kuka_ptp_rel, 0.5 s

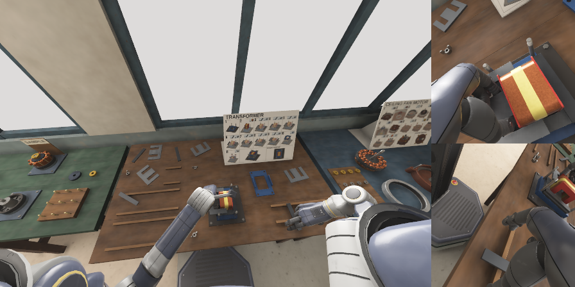R joints -62 -54 72 88 87 -89 -115, 207 -387 853, -2 0 -100, -2 100 0, 96, tips 15 -12 123, 24 105 124, 7 106 126, -10 40 66, -21 39 59. L joints 12 -2 -56 101 -11 -76 48, 336 -36 855, -22 -19 -96, -97 1 22, 11, tips 16 -29 124, 15 -64 124, 7 -45 62, -10 -43 56, -22 -42 50. Torso joints 680. Base. Camera 109 -10 1541, 65 -7 -76, -10 -99 0

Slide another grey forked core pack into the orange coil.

L: PTP_REL {A1 -0.55, A2 -7.34, A3 2.09, A4 0.92, A5 -9.89, A6 9.36, A7 -0.67}
L: GRIP(13.9)
L: SET_thumb({thumb_x -1.4, thumb_y 13.3, thumb_z 4.3})
L: SET_index({index_x -2.0, index_y -10.4, index_z 2.3})
